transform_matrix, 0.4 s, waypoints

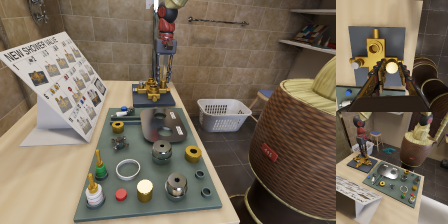R 460 -457 92, 0 -1 -100, -100 -4 0, 32. Camera 631 310 372, -23 -83 -51, -97 22 8
matrix: 0.043 -0.999 -0.001 0.460 -0.999 -0.043 -0.006 -0.457 0.006 0.002 -1.000 0.092; gripper: 0.032

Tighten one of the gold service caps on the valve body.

matrix: -0.454 -0.891 0.003 0.460 -0.891 0.454 -0.005 -0.456 0.004 -0.005 -1.000 0.092; gripper: 0.000
